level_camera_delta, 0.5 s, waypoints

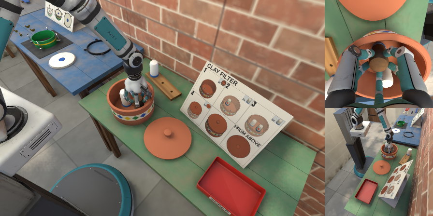R -122 687 604, -1 100 0, -97 -1 26, 45, tips 0 -30 146, 28 -9 146, 18 25 145, -17 26 146, -30 -9 147. Base. Camera 805, 0 78 62, 100 0 0

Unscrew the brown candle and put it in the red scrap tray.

R501495501500421500486t500525487i465509478m480477483r519467477l537511477 B500500500
